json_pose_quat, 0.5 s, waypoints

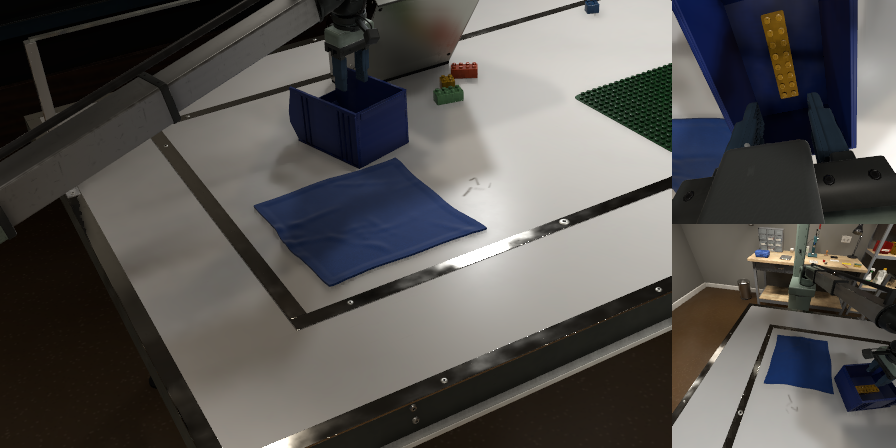R 329 -1094 153, 7 1 -100, 24 -97 1, 46. Camera -1333 -312 993, 77 -33 -54, -44 -89 -9
{"arm": {"position": [0.329, -1.094, 0.153], "rotation": [0.001, -0.992, -0.120, -0.036], "gripper": 0.046}}

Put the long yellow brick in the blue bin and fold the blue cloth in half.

{"arm": {"position": [0.247, -1.105, 0.173], "rotation": [-0.026, -0.980, 0.190, -0.046]}}
